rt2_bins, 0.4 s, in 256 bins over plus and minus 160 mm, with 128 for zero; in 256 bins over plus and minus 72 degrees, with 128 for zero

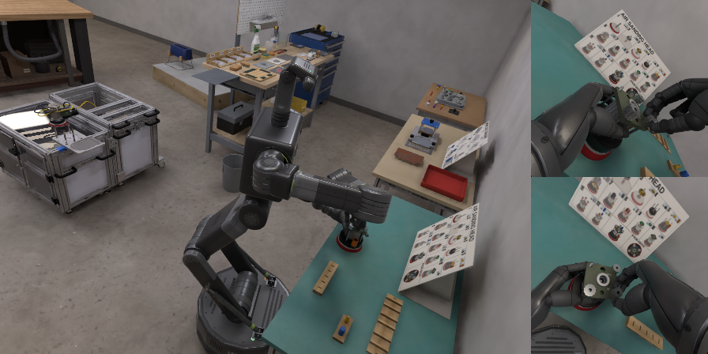R 364 -15 947, 0 1 -100, 97 -23 0, 13, tips 14 32 124, 24 61 125, 6 61 124, -9 41 57, -22 41 52. L 388 16 895, 33 -94 -9, -94 -33 1, 52, tips 8 -15 127, 28 -86 127, 2 -80 132, -13 -118 118, -30 -109 99. Base. Camera 105 -1127 1840, -9 82 -56, 97 21 14

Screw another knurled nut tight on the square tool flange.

0 128 129 127 128 128 44 254 128 128 128 128 129 128 128 129 128 127 129 127 128 128 128 128 128 128 128 128 128 157 128 128 128 128 128 128 128 128 128 128 128 128 128 128 128 128 128 128
